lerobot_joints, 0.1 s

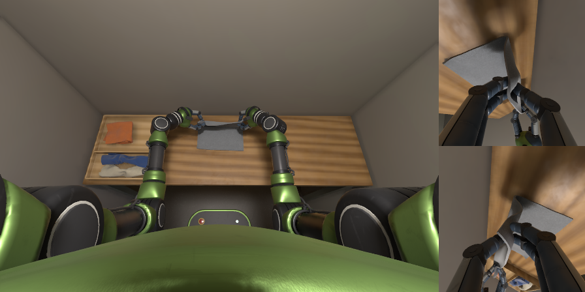R joints -1 0 92 46 -42 142, 580 -107 106, 26 37 -89, -86 -33 -39, 0, tips 0 -8 146, 12 5 147, -12 4 148. L joints 3 2 85 67 -45 133, 582 90 107, 22 -59 -78, 86 -26 44, 0, tips 0 8 146, 12 -4 147, -12 -4 146. Torso joints 795. Base. Head 0 66. Camera 93 0 918, 41 0 -91, 0 -100 0
{"right_j1.pos": -1.1, "right_j2.pos": -0.1, "right_j3.pos": 92.4, "right_j4.pos": 46.2, "right_j5.pos": -42.2, "right_j6.pos": 141.9, "right_grip.pos": 0, "right_thumb_x.pos": 0.0, "right_thumb_y.pos": -8.2, "right_thumb_z.pos": 145.5, "right_index_x.pos": 11.5, "right_index_y.pos": 5.0, "right_index_z.pos": 147.1, "right_middle_x.pos": -11.5, "right_middle_y.pos": 3.8, "right_middle_z.pos": 147.6, "left_j1.pos": 2.8, "left_j2.pos": 1.9, "left_j3.pos": 85.4, "left_j4.pos": 67.0, "left_j5.pos": -45.1, "left_j6.pos": 133.1, "left_grip.pos": 0, "left_thumb_x.pos": 0.0, "left_thumb_y.pos": 7.7, "left_thumb_z.pos": 145.7, "left_index_x.pos": 11.5, "left_index_y.pos": -4.4, "left_index_z.pos": 147.0, "left_middle_x.pos": -11.5, "left_middle_y.pos": -3.7, "left_middle_z.pos": 146.4, "t1.pos": 795.1, "forward.pos": 0.0, "left.pos": 0.0, "turn_left.pos": 0.0, "pan.pos": 0.0, "tilt.pos": 65.9}

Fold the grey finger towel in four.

{"right_j1.pos": -1.7, "right_j2.pos": -2.8, "right_j3.pos": 94.0, "right_j4.pos": 44.5, "right_j5.pos": -41.3, "right_j6.pos": 143.8, "right_grip.pos": 0, "right_thumb_x.pos": 0.0, "right_thumb_y.pos": 20.6, "right_thumb_z.pos": 127.4, "right_index_x.pos": 11.5, "right_index_y.pos": -18.1, "right_index_z.pos": 133.5, "right_middle_x.pos": -11.5, "right_middle_y.pos": -21.2, "right_middle_z.pos": 132.8, "left_j1.pos": 2.3, "left_j2.pos": -0.8, "left_j3.pos": 87.5, "left_j4.pos": 64.5, "left_j5.pos": -44.1, "left_j6.pos": 135.2, "left_grip.pos": 0, "left_thumb_x.pos": 0.0, "left_thumb_y.pos": -21.7, "left_thumb_z.pos": 127.4, "left_index_x.pos": 11.5, "left_index_y.pos": 19.4, "left_index_z.pos": 133.4, "left_middle_x.pos": -11.5, "left_middle_y.pos": 17.5, "left_middle_z.pos": 134.3, "t1.pos": 795.1, "forward.pos": 0.0, "left.pos": -0.1, "turn_left.pos": 0.0, "pan.pos": 0.1, "tilt.pos": 65.8}
